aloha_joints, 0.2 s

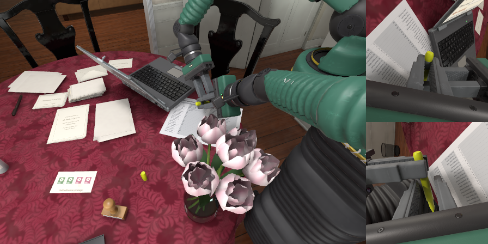R joints 74 60 23 96 8 71 -80, 315 -373 119, 0 78 -62, 35 -58 -73, 27. L joints -16 75 61 102 -138 35 149, 347 -361 130, 25 -69 -68, -19 -73 66, 11. Torso joints 661. Camera 590 65 590, -25 -61 -75, -92 40 -2
[-0.277, 1.314, 1.063, 1.783, -2.411, 0.609, 2.597, 0.10, 1.289, 1.046, 0.408, 1.669, 0.147, 1.236, -1.399, 0.25, 0.661]

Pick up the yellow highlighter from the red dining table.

[-0.277, 1.314, 1.063, 1.783, -2.411, 0.609, 2.597, 0.05, 1.293, 1.041, 0.407, 1.648, 0.145, 1.262, -1.398, 0.25, 0.661]
